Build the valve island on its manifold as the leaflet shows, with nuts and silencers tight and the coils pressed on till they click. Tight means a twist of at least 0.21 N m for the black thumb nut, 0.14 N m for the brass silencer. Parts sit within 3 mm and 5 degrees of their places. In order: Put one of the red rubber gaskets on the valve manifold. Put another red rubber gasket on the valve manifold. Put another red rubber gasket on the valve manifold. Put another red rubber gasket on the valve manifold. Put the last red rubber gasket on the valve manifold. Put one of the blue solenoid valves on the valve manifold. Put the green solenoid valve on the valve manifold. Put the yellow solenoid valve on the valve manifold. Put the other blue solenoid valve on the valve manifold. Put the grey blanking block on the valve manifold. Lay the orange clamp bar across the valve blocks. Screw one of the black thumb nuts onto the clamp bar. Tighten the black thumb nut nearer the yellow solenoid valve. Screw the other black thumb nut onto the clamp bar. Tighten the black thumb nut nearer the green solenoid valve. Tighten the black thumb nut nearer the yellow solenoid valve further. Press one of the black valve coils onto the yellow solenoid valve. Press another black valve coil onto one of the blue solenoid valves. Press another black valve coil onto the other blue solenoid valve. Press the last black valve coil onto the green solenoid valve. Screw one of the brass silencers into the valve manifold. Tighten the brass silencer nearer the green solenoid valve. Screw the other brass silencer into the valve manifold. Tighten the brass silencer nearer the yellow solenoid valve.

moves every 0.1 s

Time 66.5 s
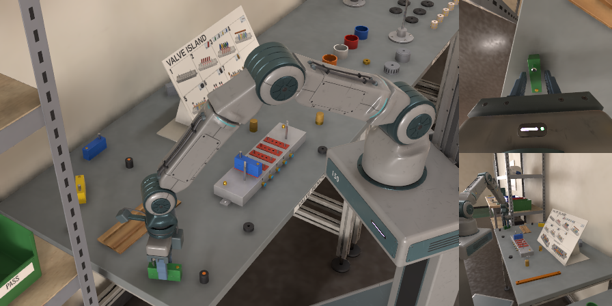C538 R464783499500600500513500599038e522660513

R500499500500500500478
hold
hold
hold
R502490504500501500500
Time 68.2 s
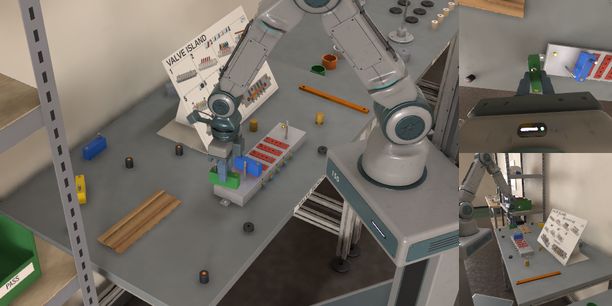C538 R500761560500600500537500593021e544628546

R533484555500506500500
R533484556501507500500
R533485556501507499500
R533485555500506499500
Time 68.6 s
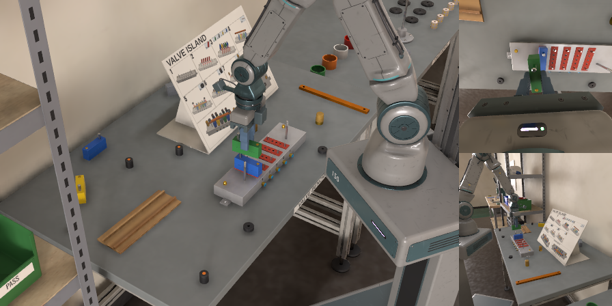C538 R513755580500600500545500589021e554622557

R533486555500506500500
R532493553500507500500
R528504547501506500500
R520522536501504499500
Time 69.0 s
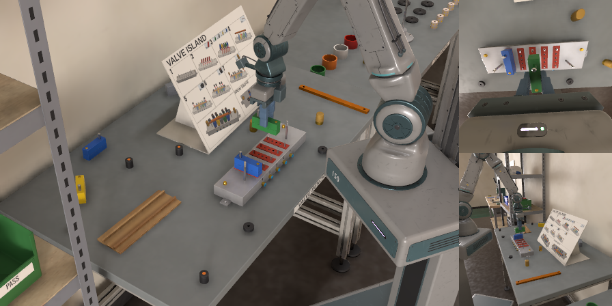C538 R527754605499600500553500585021e561621567

R513535524500503499500
R507536512
R502528504
R501516500501500501500
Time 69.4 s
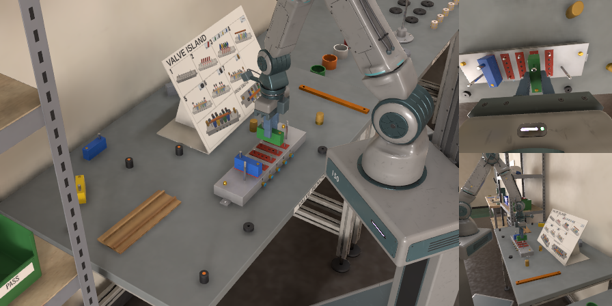C538 R530767609500600500555500584021e553628578

R500507499
R500502500
hold
hold
R500500499
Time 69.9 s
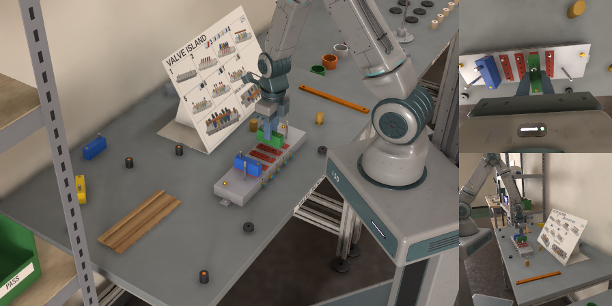C538 R530769609500600500555500583021e552629580

hold
R500500500
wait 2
R500502499
R500505499
